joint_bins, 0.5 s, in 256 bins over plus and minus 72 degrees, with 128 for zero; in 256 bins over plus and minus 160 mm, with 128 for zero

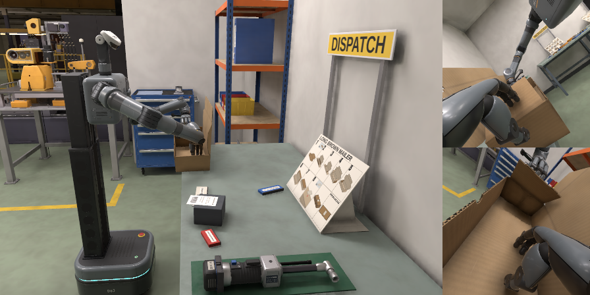R joints 60 47 -84 80 -70 35 128, 518 -15 868, 1 -1 -100, 20 98 0, 55, tips 16 13 123, 27 88 124, 6 81 124, -16 84 121. L joints 4 31 13 100 103 -96 -71, 460 247 961, 5 -56 -83, -7 82 -56, 56, tips 17 -10 124, 27 -83 125, 6 -83 125, -16 -84 121. Torso joints 726. Base. Camera 496 -1814 1522, 10 94 -31, 100 -10 1

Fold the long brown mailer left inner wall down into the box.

128 128 128 128 128 128 128 149 128 128 128 128 128 128 128 128 128 128 128 128 131 134 102 143 92 138 143 85 129 115 126 127 136 127 128 132 128 128 128 128 128 128 128 128
